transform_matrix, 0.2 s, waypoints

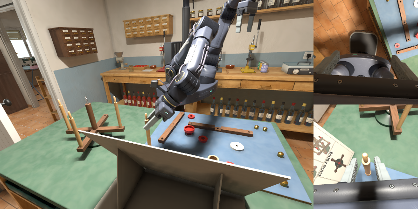R 338 -627 152, -43 -56 -71, -80 60 0, 36. L 378 -8 469, 0 0 -100, 0 -100 0, 110. Base. Camera 766 -880 459, -74 53 -42, 61 79 -7
right matrix: -0.427 -0.797 -0.427 0.338 -0.567 0.604 -0.560 -0.627 0.704 0.003 -0.710 0.152; gripper: 0.036
left matrix: 1.000 0.000 -0.002 0.378 0.000 -1.000 0.001 -0.008 -0.002 -0.001 -1.000 0.469; gripper: 0.110
base: 0.000 0.000 0.000

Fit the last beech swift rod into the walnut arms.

right matrix: -0.424 -0.798 -0.429 0.339 -0.562 0.603 -0.566 -0.626 0.710 0.001 -0.704 0.152; gripper: 0.000
left matrix: 1.000 0.000 -0.001 0.378 0.000 -1.000 0.001 -0.009 -0.001 -0.001 -1.000 0.469
base: 0.000 -0.001 0.000
